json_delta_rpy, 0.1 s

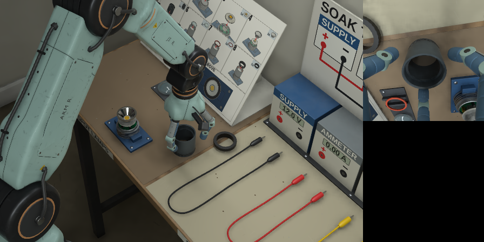R 383 -243 52, 0 0 -100, -12 99 0, 76, tips 0 -46 147, 39 23 147, -40 23 147. Base. Camera -595 -373 1169, 67 9 -73, 14 -99 0

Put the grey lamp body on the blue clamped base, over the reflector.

{"arm": {"position": {"x": -0.1, "y": 0.0, "z": -0.3}, "grip": 0.54}}
